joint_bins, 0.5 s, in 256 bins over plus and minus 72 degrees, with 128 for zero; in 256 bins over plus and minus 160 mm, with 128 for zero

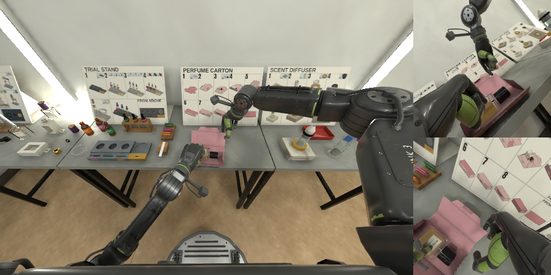R joints 98 28 -110 84 90 -58 58, 542 -84 72, -35 16 -92, 94 6 -35, 35, tips 15 11 113, 15 78 114, 6 43 74, -10 40 66, -22 39 60. L joints 2 16 -35 122 -14 -38 27, 460 14 42, 61 -27 -74, -68 30 -67, 0, tips 21 -44 80, 17 -47 124, 6 -43 75, -10 -40 66, -22 -39 60. Torso joints 328. Base. Camera 99 -1 536, 68 0 -74, 0 -100 0

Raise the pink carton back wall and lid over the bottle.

122 145 134 135 133 139 122 184 130 110 136 128 150 135 128 128 128 128 128 128 128 128 128 128 128 128 128 128 128 128 0 128 128 128 128 126 129 128 128 128 128 128 128 128 128 128 128 128 128 128
